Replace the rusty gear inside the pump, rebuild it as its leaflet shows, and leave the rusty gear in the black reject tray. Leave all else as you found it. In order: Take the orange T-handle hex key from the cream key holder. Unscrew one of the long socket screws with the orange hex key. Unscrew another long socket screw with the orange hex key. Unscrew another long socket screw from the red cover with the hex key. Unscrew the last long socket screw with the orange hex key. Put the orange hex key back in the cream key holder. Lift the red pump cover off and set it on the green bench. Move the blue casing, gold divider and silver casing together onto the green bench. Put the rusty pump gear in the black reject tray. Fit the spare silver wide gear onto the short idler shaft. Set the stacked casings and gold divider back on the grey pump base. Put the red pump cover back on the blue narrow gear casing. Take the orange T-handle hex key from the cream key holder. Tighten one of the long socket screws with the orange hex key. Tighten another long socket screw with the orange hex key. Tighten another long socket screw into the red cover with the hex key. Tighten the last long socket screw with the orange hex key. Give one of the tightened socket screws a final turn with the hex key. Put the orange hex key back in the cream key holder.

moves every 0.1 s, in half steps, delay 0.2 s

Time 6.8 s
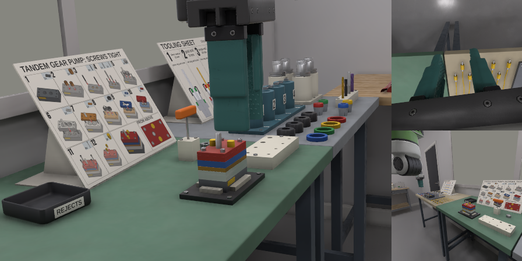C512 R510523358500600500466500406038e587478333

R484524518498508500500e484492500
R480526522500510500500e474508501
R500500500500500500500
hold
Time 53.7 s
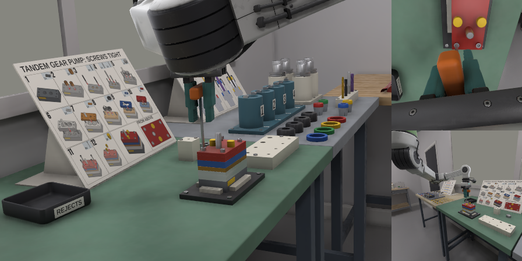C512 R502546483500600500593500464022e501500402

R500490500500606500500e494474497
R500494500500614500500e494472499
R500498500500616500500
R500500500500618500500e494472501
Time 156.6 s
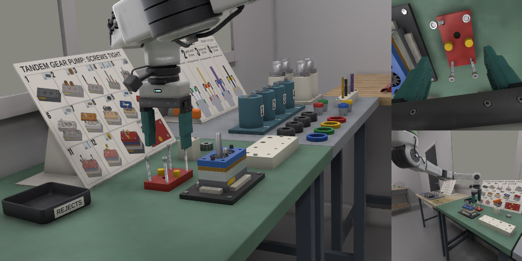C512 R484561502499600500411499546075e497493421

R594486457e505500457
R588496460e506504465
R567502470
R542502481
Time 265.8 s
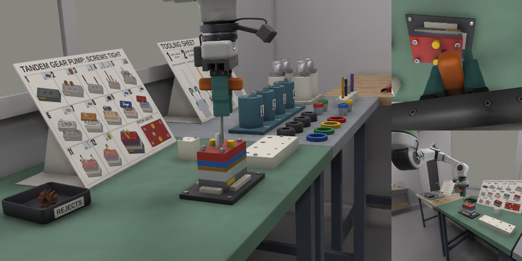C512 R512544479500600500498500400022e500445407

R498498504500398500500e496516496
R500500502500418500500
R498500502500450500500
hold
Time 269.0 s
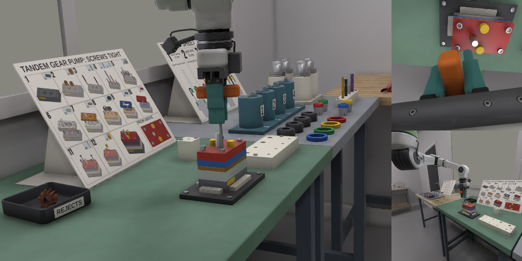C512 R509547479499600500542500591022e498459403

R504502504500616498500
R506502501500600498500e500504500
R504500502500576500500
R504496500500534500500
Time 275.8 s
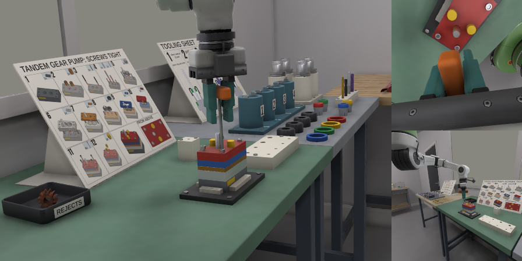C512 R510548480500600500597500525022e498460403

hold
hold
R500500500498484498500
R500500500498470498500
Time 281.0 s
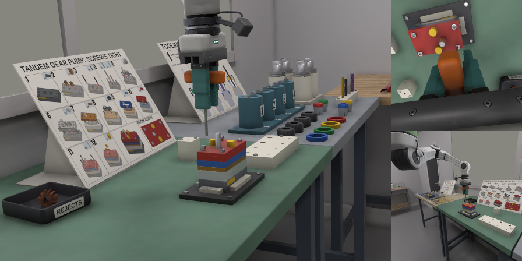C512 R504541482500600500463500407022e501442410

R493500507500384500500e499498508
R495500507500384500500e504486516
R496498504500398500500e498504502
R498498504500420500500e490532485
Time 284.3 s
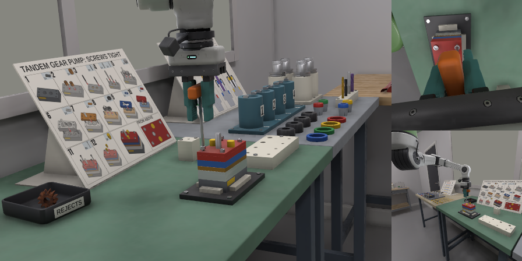C512 R501547483500600500416500554022e497459405

R498502502500620500500
R498502504500620500500e498512502
R500502504500620500500
R502502504500620500500e498508504
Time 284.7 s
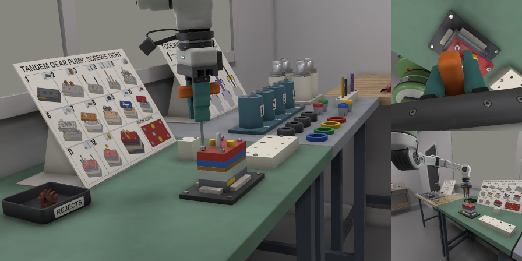C512 R500547483500600500489500599022e497461405

R502502504500620500500
R502502502500618500500e500506500
R502502502500602500500
R502502502500580500500
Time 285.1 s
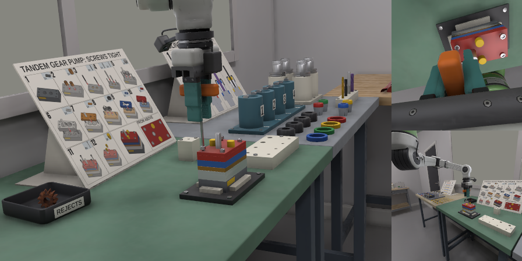C512 R501547484500600500562500578022e497463406

R502496500500538500500e500498500
R500490500500498500500
R500486498500462500500
R498486498500438500500e502488500
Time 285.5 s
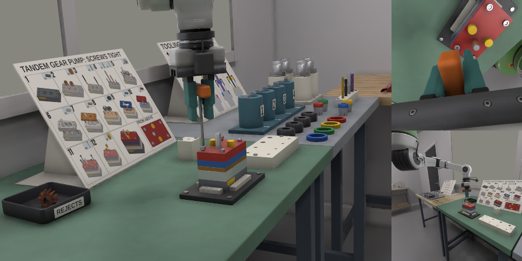C512 R501547484500600500594500534022e497463405

R498490498500414500500e502484500
R498492498500396500500e502484500
R500494496500386500500e502488502
R500496496500384500500
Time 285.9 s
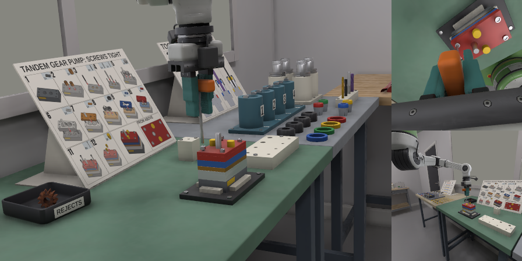C512 R501544484500600500572500569022e497461405

R500498496500384500500e502488500
R500498496500382500500
R502498496500382500500e502486504
R504500496500382500500
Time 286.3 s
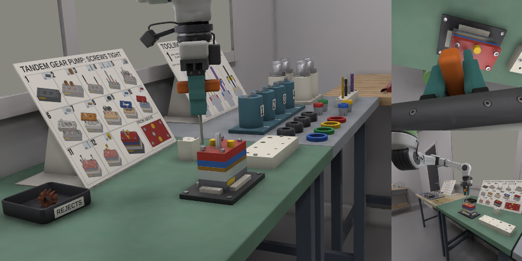C512 R500544483500600500496500600022e498459405

R504500498500384500500e502484504
R504500498500384500500
R504498500500382500500e503482506
R504498498500382500500
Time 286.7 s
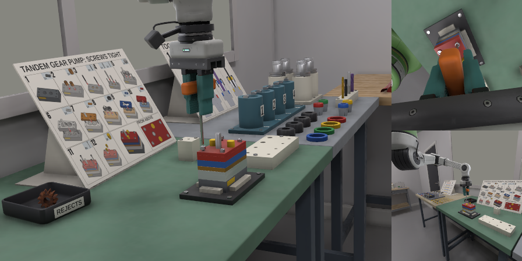C512 R501544482500600500415500552022e498455405

R504498500500382500500e503480506
R506500501500382500500
R506500503500384500500e501482512
R504500504502384500500e503480512
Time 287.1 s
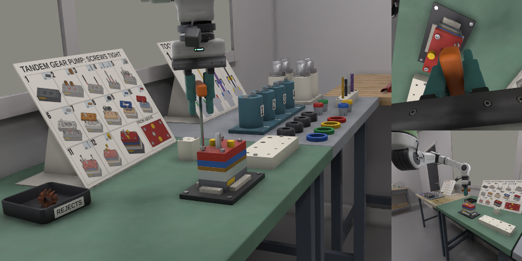C512 R502544482500600500402500478022e499452406

R502500504502382500500
R502500504500382498500e503482512
R500500504500384498500
R500500504500384500500e504478516
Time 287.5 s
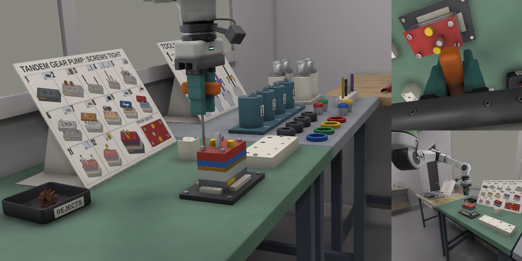C512 R503544483500600500464500407022e499447410

R498500504500382502500
R498500504500384500500
R498500502500400500500e498508498
R498500502500422500500e492530485
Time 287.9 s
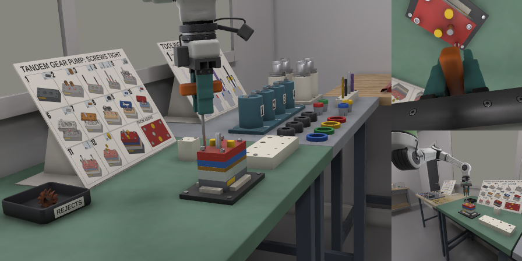C512 R502544484500600500548500412022e500444412

R498500502500454500500
R500500500500482500500e497514492
R500500500
hold
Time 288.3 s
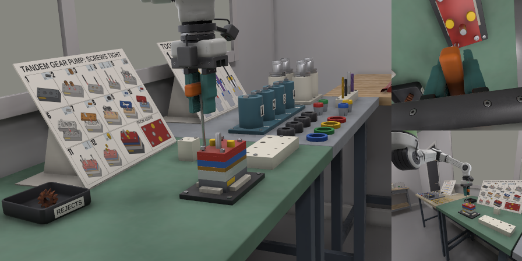C512 R502544484501600500582499443022e499448411

hold
R500498498
R500496496
R500494498
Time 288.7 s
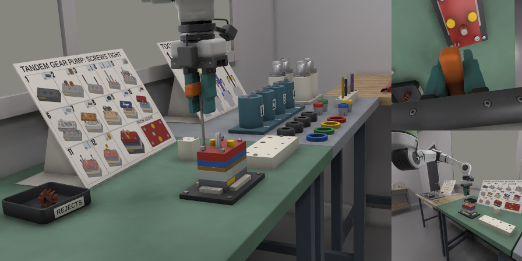C512 R502543484501600500583499445022e499448410

hold
R500500500
R500504500
R500508500
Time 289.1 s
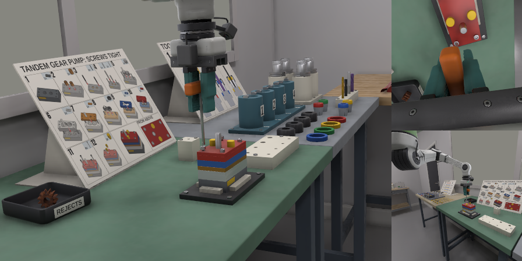C512 R502543484500600500583499444022e499448410

R500508500500502502500
R502506500500524500500
R500506498500552500500
R502506498500580500500e497516492
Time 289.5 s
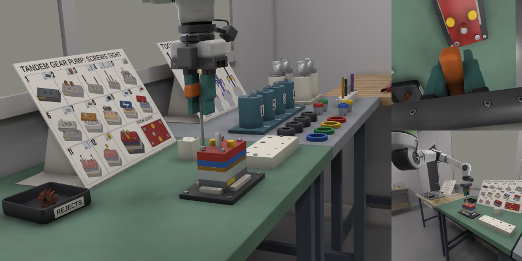C512 R502544484500600500579500439022e499449410

R502506498500602500500e497516492
R500506498500610498500
R500502498500612498500e497518494
R500502498500612500500
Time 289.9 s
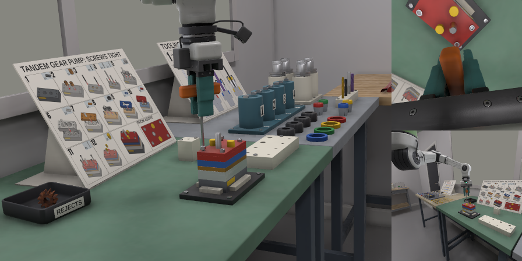C512 R502544484500600500522500402022e498453408

R500502498500612500500e499510492
R500502498500610500500
R500502498500610500500e499510492
R500502498500612500500
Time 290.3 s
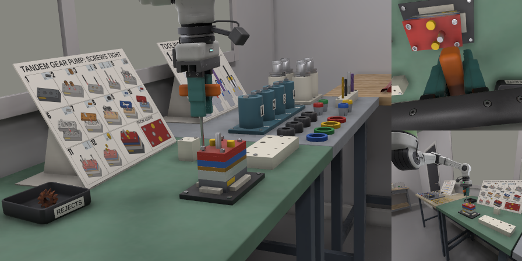C512 R502544483500600500443500418022e498455406

R500502498500612500500e498516498
R498502498500612500500
R498502500500612500500e500508496
R498502500500610500500
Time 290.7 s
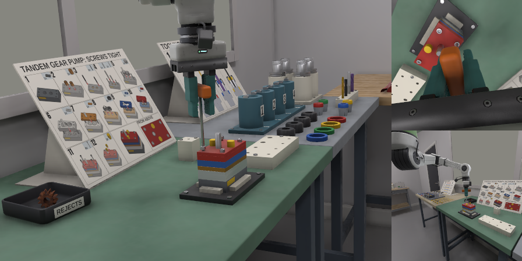C512 R502545483500600500403500476022e498457405

R500502500500610502500e500510498
R500502500500612502500
R498502500500612500500e498512502
R498502500498612500500
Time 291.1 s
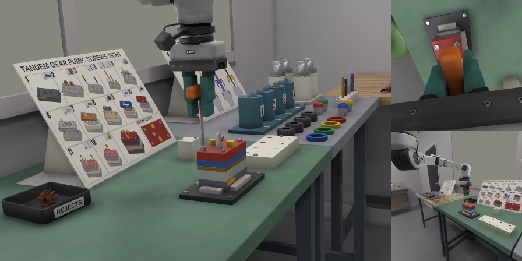C512 R501545483500600500423499563022e497460404

R500502502500612500500e498508502
R500502502500610500500
R500502502500610500500e500504498
R500502500500612500500
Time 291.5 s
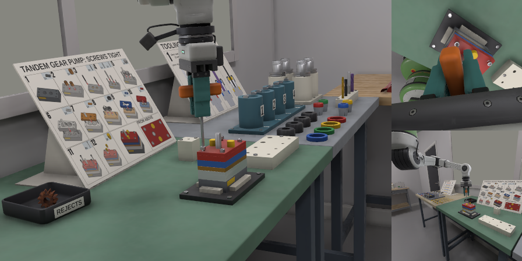C512 R501545483500600500484500599022e497461404

R500502500500612500500e500508498
R502502500500612500500
R502502502500610500500e498506502
R502502500500594500500
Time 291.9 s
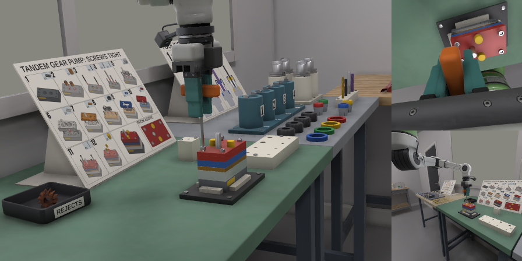C512 R501545484500600500562500579022e497463404

R502502500500574500500
R500502500500544500500
R500502500
hold
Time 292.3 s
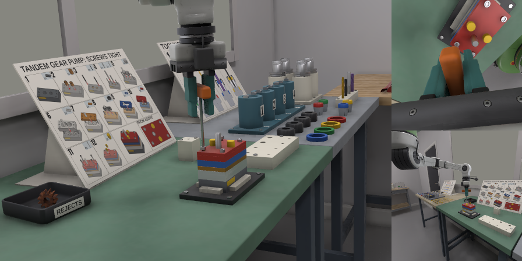C512 R501545484500600500596500527022e497464404

R500502500500500500500
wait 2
R500496500500490500500e502488498
R500490500500476500500
R500486500500456502500
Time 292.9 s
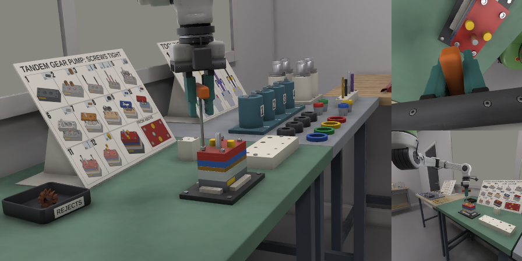C512 R501545484500600500597500524022e497464404

R500486500500436502500
R500490498500412500500e502484498
R500492498500394500500e502480500
R500494500500386500500e500486504
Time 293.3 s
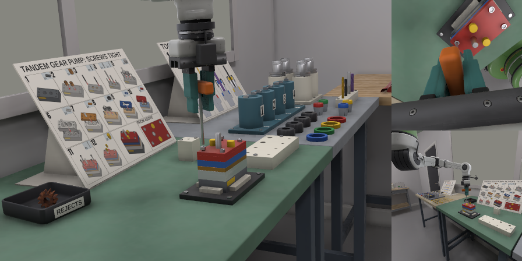C512 R501542484500600500581500559022e497462404

R500496500500382500500
R500498498500382500500e502488498
R500500498500384500500
R500498498500384500500e502486502
